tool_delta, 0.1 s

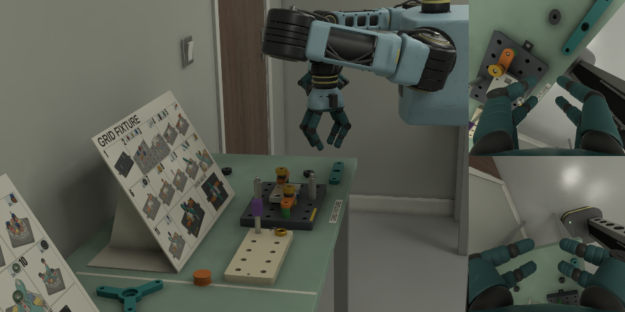R 240 446 1933, 0 100 0, 87 0 -49, 30, tips 19 -23 109, 19 23 109, -19 23 109, -19 -22 109. L 196 464 1551, -1 100 -2, 94 1 35, 29, tips 19 22 131, 19 -22 131, -19 -22 131, -19 22 131. Base. Camera 596, -1 30 95, 100 5 0

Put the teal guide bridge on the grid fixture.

R500500500500500500500t500500500i500500500m500499499r500500500 L559547534500501537499i500499500m500500500r500500500 B500500500
